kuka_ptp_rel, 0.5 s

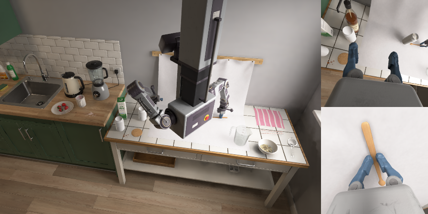R joints 70 75 12 68 -8 -17 -122, 104 -580 818, 0 0 -100, -76 64 0, 7. L joints 145 20 43 135 14 18 -33, 356 12 1183, 50 -55 -67, -74 -67 0, 72. Torso joints 707. Base. Camera -693 857 2236, 58 -49 -64, -65 -76 0

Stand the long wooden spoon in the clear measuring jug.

R: PTP_REL {A1 4.93, A2 7.28, A3 -0.06, A4 12.32, A5 4.81, A6 9.45, A7 9.89}
R: GRIP(8.5)
L: PTP_REL {A1 0.04, A2 0.07, A3 -0.04, A4 0.06, A5 0.00, A6 -0.01, A7 -0.04}
